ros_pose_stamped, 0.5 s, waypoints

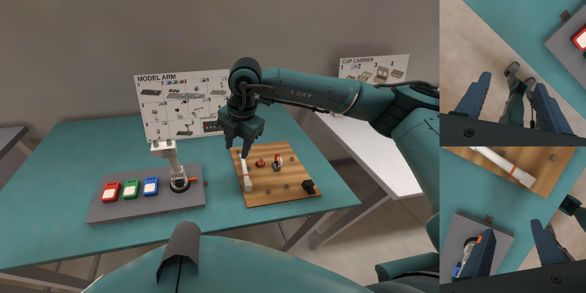R 438 -120 204, 1 1 -100, -78 -62 -1, 46. L 310 420 248, 0 0 -100, 52 -85 0, 55. Base. Head -10 45. Camera 109 -14 557, 70 -12 -71, -17 -99 0
right_pose: {position: {x: 0.4375, y: -0.1195, z: 0.2040}, orientation: {x: -0.901, y: 0.434, z: -0.001, w: 0.005}}
right_gripper: {position: 0.0455}
left_pose: {position: {x: 0.3099, y: 0.4196, z: 0.2476}, orientation: {x: 0.963, y: 0.270, z: 0.001, w: 0.001}}
left_gripper: {position: 0.0546}
base: {forward: 0.0000, left: 0.0000, turn_left: 0.000}
head: {pan: -0.169, tilt: 0.787}

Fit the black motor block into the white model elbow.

right_pose: {position: {x: 0.4068, y: -0.2958, z: 0.1166}, orientation: {x: -0.984, y: 0.179, z: -0.001, w: -0.001}}
left_pose: {position: {x: 0.3099, y: 0.4197, z: 0.2477}, orientation: {x: 0.963, y: 0.270, z: 0.001, w: 0.001}}
base: {forward: 0.0000, left: -0.0001, turn_left: 0.000}
